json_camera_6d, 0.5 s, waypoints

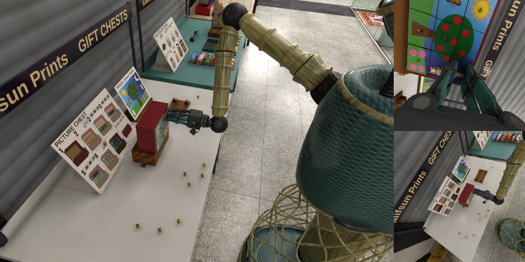R -121 -78 1267, -97 -19 14, 5 -75 -66, 20. Base. Camera 987, 5 -75 -66
{"arm": {"position": [-0.121, -0.078, 1.267], "rotation": [-0.235, 0.635, -0.736, 0.053, -0.747, -0.662], "gripper": 0.020}, "base": [0.000, 0.000, 0.000]}

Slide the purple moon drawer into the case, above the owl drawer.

{"arm": {"position": [-0.131, -0.081, 1.269], "rotation": [-0.228, 0.633, -0.740, 0.054, -0.750, -0.659], "gripper": 0.020}, "base": [0.000, 0.000, 0.000]}
